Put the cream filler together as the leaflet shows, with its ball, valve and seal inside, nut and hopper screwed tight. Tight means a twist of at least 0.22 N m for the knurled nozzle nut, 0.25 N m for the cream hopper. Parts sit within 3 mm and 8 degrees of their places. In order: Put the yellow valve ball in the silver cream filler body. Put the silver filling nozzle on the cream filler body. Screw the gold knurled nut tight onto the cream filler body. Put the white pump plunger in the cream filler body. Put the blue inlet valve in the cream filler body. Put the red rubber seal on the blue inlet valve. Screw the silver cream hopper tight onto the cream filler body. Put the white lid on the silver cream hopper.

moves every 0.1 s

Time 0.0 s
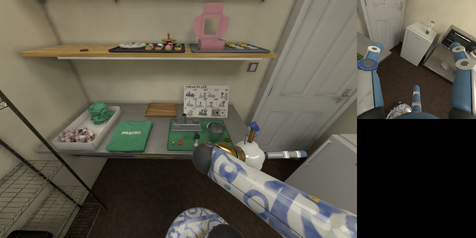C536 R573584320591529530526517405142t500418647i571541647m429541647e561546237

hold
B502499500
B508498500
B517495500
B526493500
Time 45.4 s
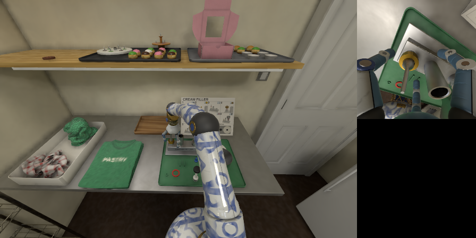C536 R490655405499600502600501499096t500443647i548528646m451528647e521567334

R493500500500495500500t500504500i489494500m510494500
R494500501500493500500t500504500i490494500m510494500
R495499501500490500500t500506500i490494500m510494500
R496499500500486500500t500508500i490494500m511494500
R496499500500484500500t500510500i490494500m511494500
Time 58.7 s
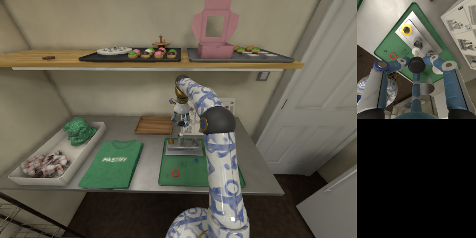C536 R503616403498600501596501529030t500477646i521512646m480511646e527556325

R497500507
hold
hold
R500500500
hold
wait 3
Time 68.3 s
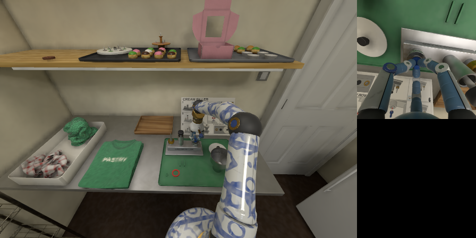C536 R526651404500600497407501537007t500490646i510505646m489506646e552564331

R500505500
hold
hold
hold
hold
Rt500509495i488493493m512494493
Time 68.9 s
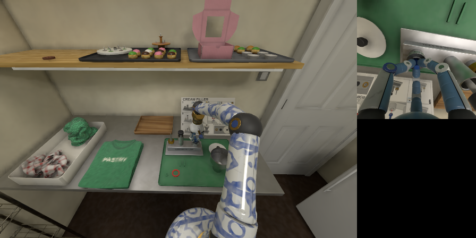C536 R526652404500600498407501537007t500489646i510505646m489506646e552565331

Rt500498501i497498499m503499499
Rt500474507i520511506m481512506
Rt500450506i539523506m459524506
R500501500t500439499i554532501m451528502
Rt500456494i540524497m465520498
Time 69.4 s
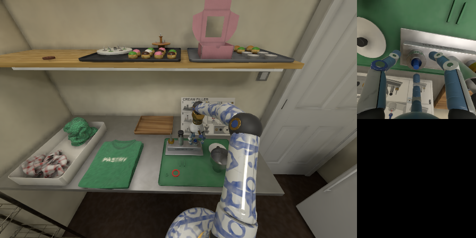C536 R526653404500600498407501537090t500442653i544525653m455526653e552565331

Rt500476494i527516493m474515493
Rt500493497m485509495
Rt500498499
Rt500499500i503502499
hold
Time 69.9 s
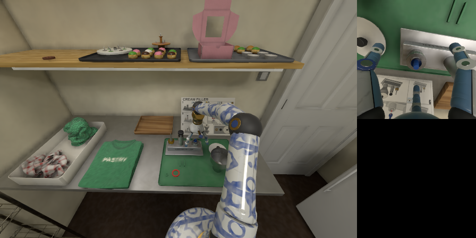C536 R526653404500600498407501537142t500419647i571541646m430541647e552565331

Rt500499500
R500499500
R500496500
R499492499500499501500
R498490496500498501500
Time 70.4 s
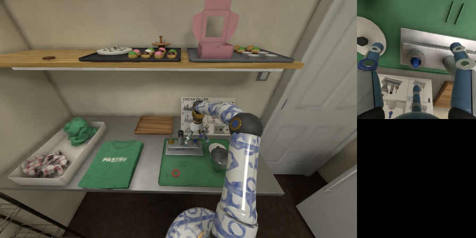C536 R525651404499600498407500537142t500418647i571541646m429541647e552564331

R497490491500497500500t500503500i497498500m503498500
R493493481500494500500t500508500i492496500m507496500
R488497470500490500500t500512500i490494500m510494500
R484499458500487500500t500510500i490494500m510494500
R482500450500485500500t500507500i490494500m510494500
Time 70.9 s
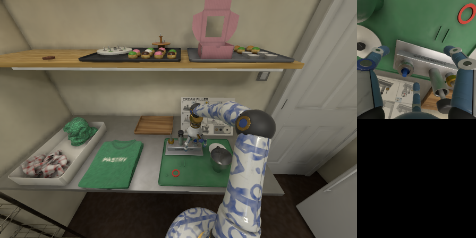C536 R520648389500600499402500521121t500431647i559534647m441534647e552556322

R479500446499484500500t500505500i490494500m510494500
R475501445499483500500t500505500i490494500m510494500
R468506448499483500500t500506500i490494500m510494500
R461513453499485500500t500507500i490494500m510494500
R456523463498488500500t500508500i490494500m510494500e486501506
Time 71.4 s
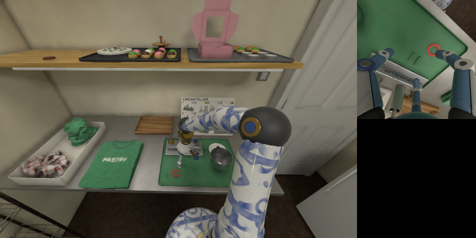C536 R505652362501600499400501493091t500441647i544525647m456525647e547545308

R456532473498491500500t500509500i490494496m510494496e486509521
R471536486499495501500t500509499i490495492m510495492e489514526
R487534494500498501500t500509500i495498496m505498496e493514523
R497525498t500509498i497499496m502499496
R499515500t500511493
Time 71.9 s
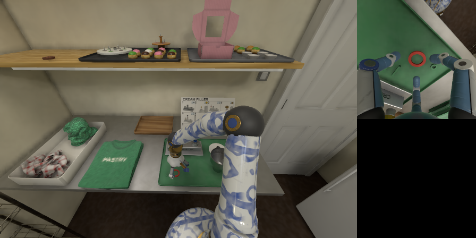C536 R495668356501600497401501487064t500455646i533519640m467519640e541551319

R499506500t500502500i496498498m504498498
R500502500t500504501i493496497m507496497
Rt500503496i501500500m499500500
Rt500505498i499499500m501499500
Rt500506498i496497499m505497499
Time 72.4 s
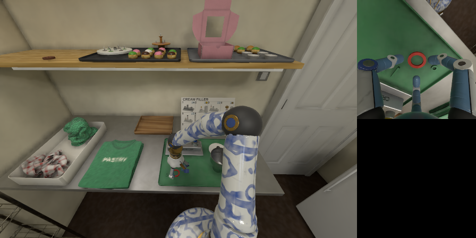C536 R494669356501600498401501487055t500463642i530517639m470517639e541552320

Rt500500498i503501501m498501501
hold
Ri505503501m495503501
R500501500
R500505500
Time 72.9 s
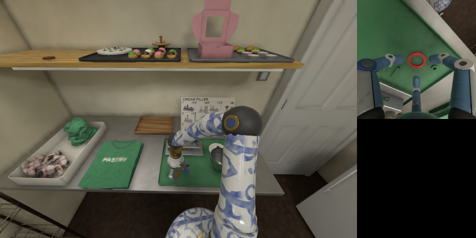C536 R494670356501600498401501487059t500462639i533519639m468518639e541552320

R499509500
R499512500
R499512500t500502497i498499497m502499497
R499510500t500504497i496498499m503498499
R499508500t500503497i498499498m501499498
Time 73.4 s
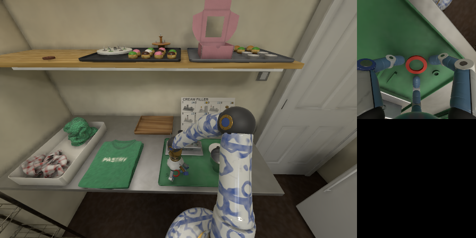C536 R494675356501600498401501487054t500465637i530517638m470517638e539554323

R499505500t500502499i499499500m501500500
R499504500t500502501i496498499m504498499
Rt500505499i492496497m508496497
Ri491496497m509496497
Rt500506498i494497497m506497497
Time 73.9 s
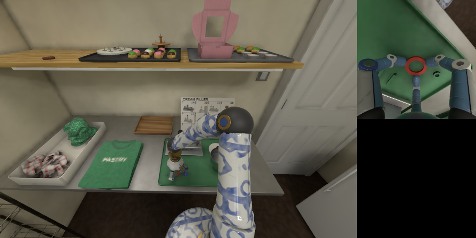C536 R494676357501600498401501487042t500469635i524514635m476514635e539555324

Rt500505497i495497495m505498495
R499501500t500505496i496498496m504498496
Rm503499497
Ri497499498
hold
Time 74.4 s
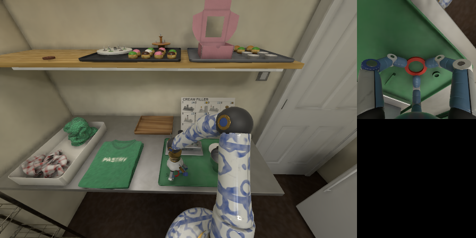C536 R493677356501600498401501487040t500470632i524514632m476514632e539555324

R500499500
R500493500
R500484501
R501470501i495497498m504497498
R502459502
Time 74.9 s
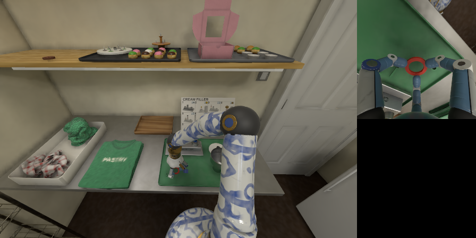C536 R494668357501600498401501487040t500471632i524514632m477514632e540552320

R507452508500499500500t500505498i494496497m505496497
R512450516499497500500
R519449527499495500500
R525449536499494500500
R531455544500493500500e518506504
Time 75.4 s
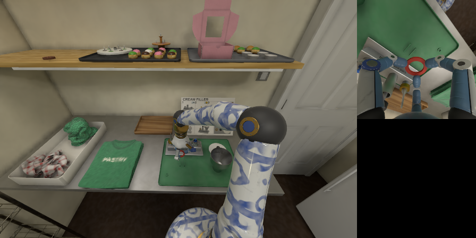C536 R502642369501600498402500480040t500471632i524514632m477514632e546546310

R534465548500492500500
R536479550500492499500
R537491550500492499500
R535503547500492499500
R532511543500493500500
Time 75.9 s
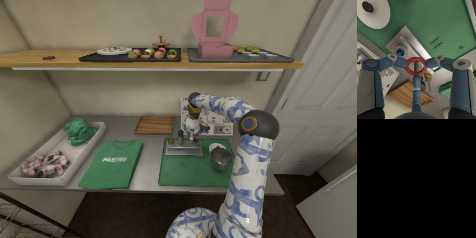C536 R520635394501600497406500466040t500471632i524514632m476514632e554556321

R524521535501495500500
R518529526501496499500
R510535515
R505537507
R501529502i493497496
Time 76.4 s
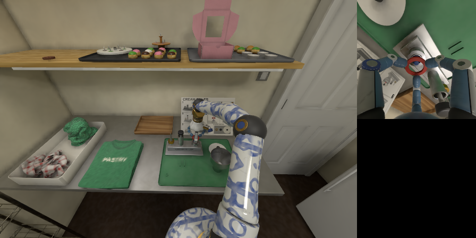C536 R526651404502600497408500461040t500471632i524514632m476514632e556567332

R500518500501500500500
R500508499
hold
R500500500
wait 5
R499501500500500501500
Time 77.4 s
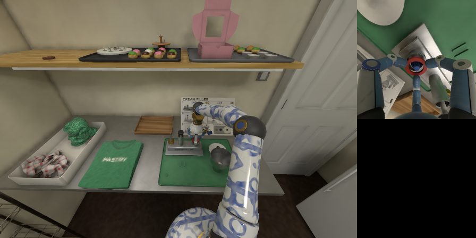C536 R526654404501600498408501461040t500471632i524514632m476514632e557568333

R499503499
R500506499
R500507500
R500506500
R500504500
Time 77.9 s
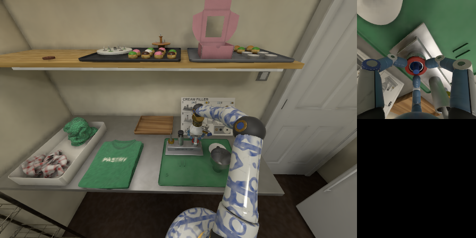C536 R526657403501600498408500461040t500471632i524514632m476514632e557569333

Re504503501
hold
Ri493498497m507497498
hold
Rt500504498i495498498m505498498
Rt500501499i498499499m502499499
R500500500t500499500i501500500m499500500
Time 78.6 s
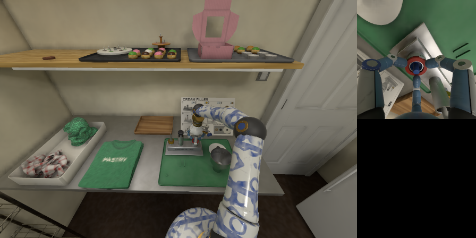C536 R526657404500600498408500461040t500471632i524514632m476514632e558570333

Rt500498500i501501500
Rt500497500i502501500m498501500
Ri503502501m497502501
Rt500496503i505503505m495503505
Rt500494507i507503507m494504507
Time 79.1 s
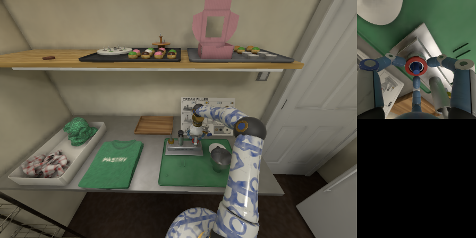C536 R526657404501600498408500461050t500466634i528517635m472516635e558570333

Rt500495506m495503506
Ri503501503
hold
hold
hold
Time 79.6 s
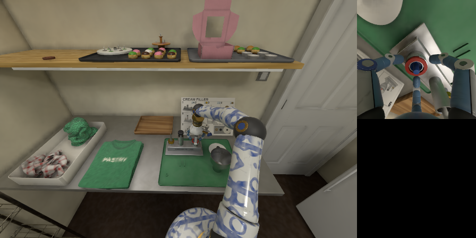C536 R526657404501600498408500461059t500463639i533519639m468519639e558570333

R500498500
R500491500
R501481499500499500500
R505467496500497500500
R510457490500493500500t500497503i503502503m497502503
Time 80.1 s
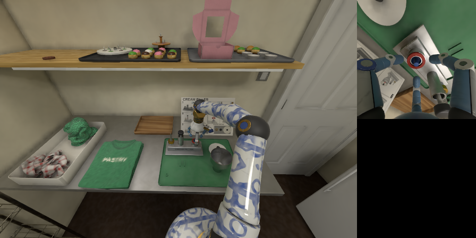C536 R527647402501600498409500459059t500462639i533519639m468519639e558567331

R517457480500486500500t500493507i508505507m492504507
R525465471500479500500t500488507i512507507m488507507
R534480462499473500500t500484504i514508504m486508504
R539493455499468500500t500482501i514508501m486508501e527482456
R541502451499466499500t500482500i515509500m485509500e528485453
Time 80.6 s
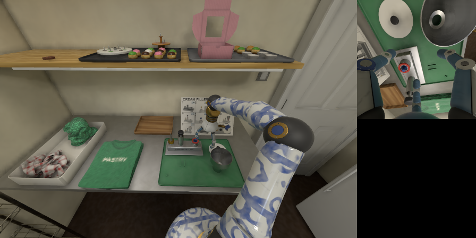C536 R543635385502600500436501423102t500440647i551529647m449529647e567555313

R540506451499467499500t500482500i515509500m484509500
R536508456499471500500t500482500i516509500m484509500
R530509464499476500500i513507500m487507500
R521508475499483500500t500493500
R512505485499490500500t500496500m498501500
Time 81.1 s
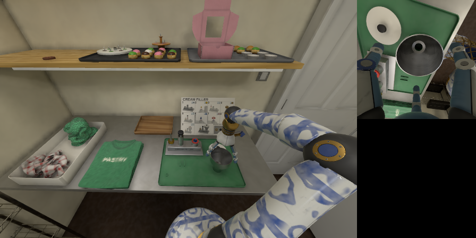C536 R559639367502600501473501404142t500419647i572541647m429541647e577551293

R505502494t500499500
hold
hold
hold
hold
R499504500
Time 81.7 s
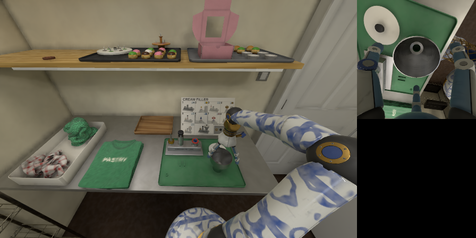C536 R560639366502600500475501403142t500419647i572541647m429541647e578551292

R499508499500499500500
R499514499
R499517499
R499516500
R499511500t500503500i497499500m502499500
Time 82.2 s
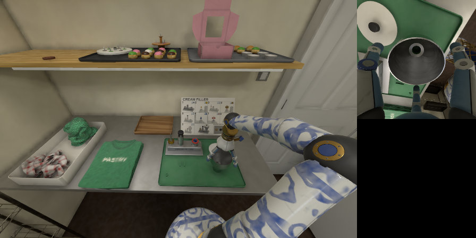C536 R559647366502600500476500403142t500419647i571541647m429541647e580553294

R500506500t500508500i492496500m507496500
Rt500512500i490494500m509495500
Rt500510499i491495499m509495499
R500500500t500507499i491495499m508495499
Rt500505500i491495500m509495500
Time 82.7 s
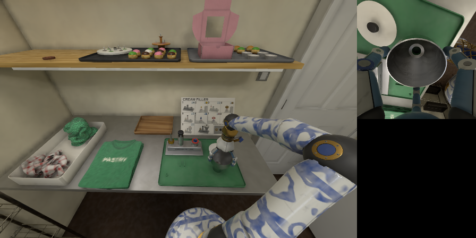C536 R559648366502600500476501403118t500433646i558534646m443533647e580553295

Rt500505500i501500500m504498500
Rt500497501i496497501m504498501
Rt500503502i486492501m512493501
R499500500t500511503i477486501m520488501
Rt500514502i476487500m522488500
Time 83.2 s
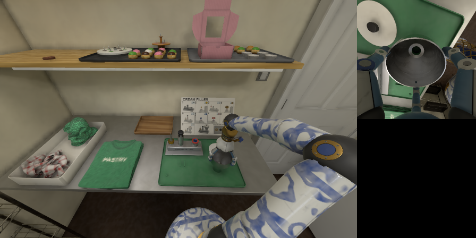C536 R559648366502600500476501403114t500432648i557532647m445531647e580553295

Ri477488500
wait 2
R500494500
R499485500
R498470502
R496456506500499500500
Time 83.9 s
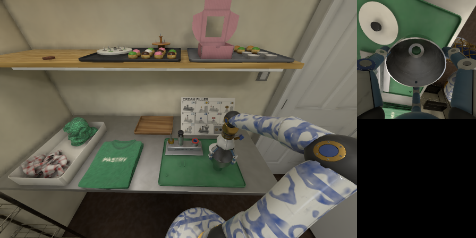C536 R559641366502600500476501403114t500433648i556532647m445531647e578551293

R491449513500496500500
R483450522500493500500
R475458532500490500500
R469469540499487500500
R464482545500485500500
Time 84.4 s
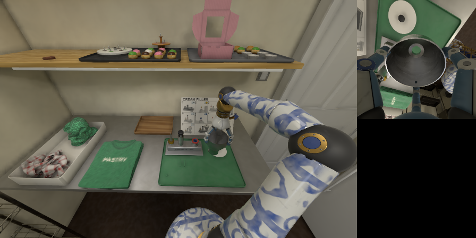C536 R549619379502600500490500401114t500432648i556532647m445531647e572552302

R462492546500485500500
R462499543501486500500i478487500m522490500
R464502540501487500500
R471507533501489500500
R479511526501491500500e486521527
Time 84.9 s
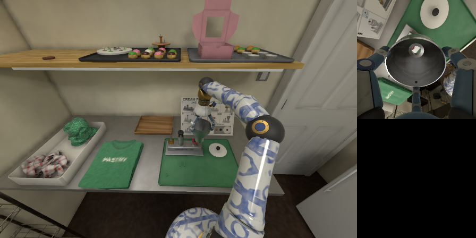C536 R530618399502600500514499401114t500432648i557532647m445531647e562563326

R489514515
R495513507502498500500
R499510502
R500506501
R501503500
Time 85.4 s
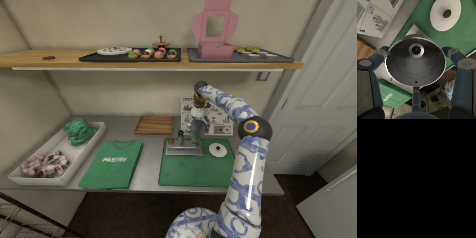C536 R527625404502600501519501402114t500432648i557532647m446531647e560568331

hold
hold
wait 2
R500499499
R500499498
R500500497
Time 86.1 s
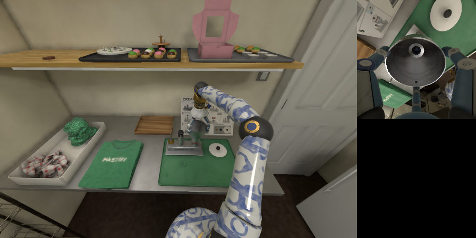C536 R527625403502600501519501402114t500432648i557532647m446531647e561567330

R500502497i478487500m520489500
R500506498
R501508499
R501507500
R500504499
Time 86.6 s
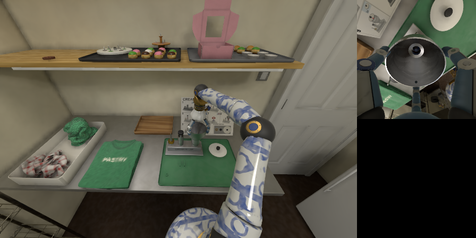C536 R527628403502600501519501402114t500432648i556532647m445531647e562568330

hold
hold
R500500500500500500500
hold
R500500500500503500500t500512501i479487500m519490500
R499501500500516500500t500511501i481488501m517491500
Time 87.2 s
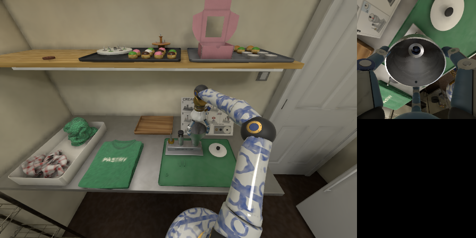C536 R527629403502600502517501402114t500432648i556532647m445530647e562568330

R499501500500533500500t500509501i483489501m516492500
R499501500500547500500i484490501m515492500
R499500500500555500500t500509501i484491501m513493501e491492497
R499500500500558500500t500509501i484492501
R499500500500559500500t500508501i485492501m512494501
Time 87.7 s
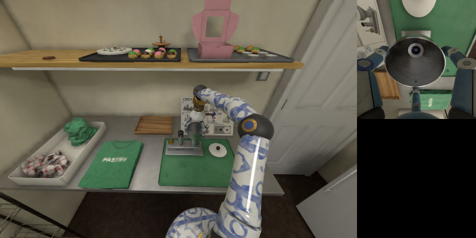C536 R526629403503600500440501420115t500431647i557531647m445530647e558564328

R499500500500560500500t500509501
R499500501500560500500i487492501
R500500501500559500500
R500500501500559500500e490496499
R500500500500559500500
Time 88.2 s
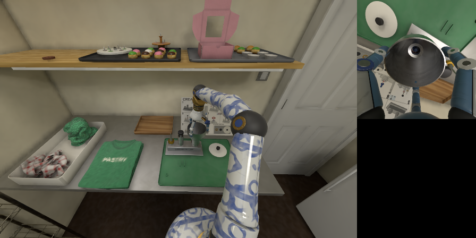C536 R525629404501600498401501515115t500431647i556531647m444530647e551560327

R500500500500559500500
R500500500500559499500
R500500500500559500500
R500500499500559500500
R500500499500559500500e492497499
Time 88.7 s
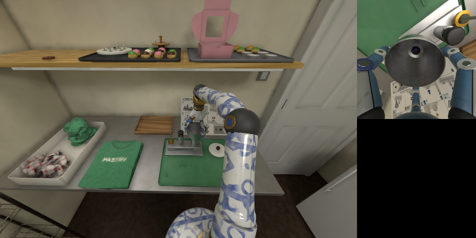C536 R526629405498600498465501594115t500431647i556532647m444530647e545558326

R500500499499559500500t500508502i488490501
R500500499500559500500
R500500498500559500500
R500500498500559500500
R499500498500559500500
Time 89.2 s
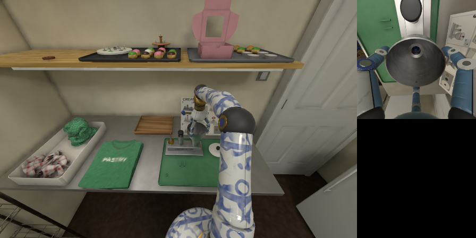C536 R527629405497600500566501575115t500432648i557531647m445531647e540556325

R499500497500559500500
R499500497500559500500e493496497
R498500498500559500500
R498500498500559500500t500507501i485490501m511491501
R498500499500558500500
